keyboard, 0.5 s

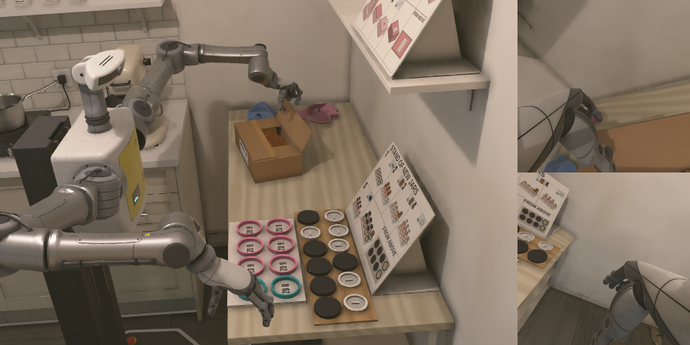R -88 848 876, 0 100 0, 98 0 -18, 104, tips 9 -10 133, 25 112 135, 6 113 135, -11 113 131. L 79 890 2039, 12 99 10, -77 16 -62, 30, tips 14 -19 123, 17 -83 124, 6 -47 81, -11 -43 71. Base. Camera 1101, -3 50 86, 100 5 0

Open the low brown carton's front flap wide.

L> a92 f54 s36 k15 j19 x1 thumb 0 1 0
